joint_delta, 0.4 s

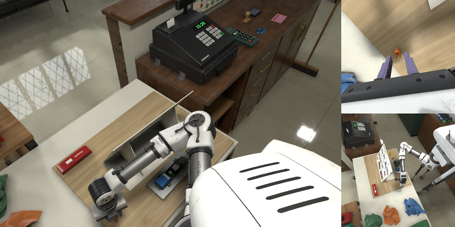R joints 59 95 -107 134 82 -74 -84, 575 33 52, 0 0 -100, -36 -93 0, 32. Torso joints 677. Base. Camera 202 131 1004, 44 -49 -75, -75 -66 0

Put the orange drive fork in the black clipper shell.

R494489475489477512501500 T502
